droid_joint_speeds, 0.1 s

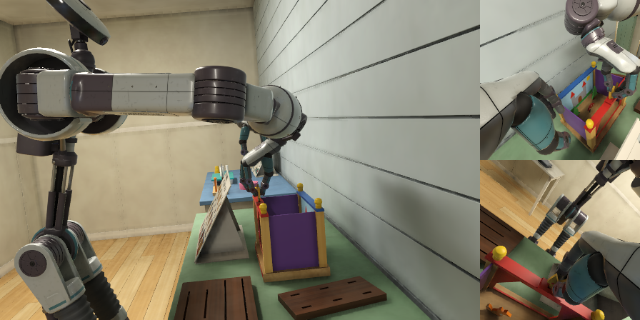R joints 97 25 -96 89 122 -94 -119, 571 -1 1013, -3 10 -99, -100 1 3, 2, tips 21 46 153, 29 67 155, 5 68 154. L joints 125 70 -121 122 -92 37 -150, 584 215 1102, -13 -26 -96, -89 45 0, 38, tips 21 -29 153, 30 -87 154, 6 -87 155. Torso joints 541. Base. Camera 474 -1225 1252, 4 99 -11, 100 -5 -9

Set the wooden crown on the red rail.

[-0.01, 0.00, 0.00, 0.02, -0.01, 0.02, 0.01, 1.00, 0.000, 0.000, 0.000, 0.000, 0.000, 0.000, 0.000, 0.000, 0.000, 0.00, 0.00, 0.00, 0.00, 0.00, 0.00, 0.00, 0.68, 0.000, 0.000, 0.000, 0.000, 0.000, 0.000, 0.000, 0.000, 0.000, 0.000, 0.000, 0.000, 0.00]
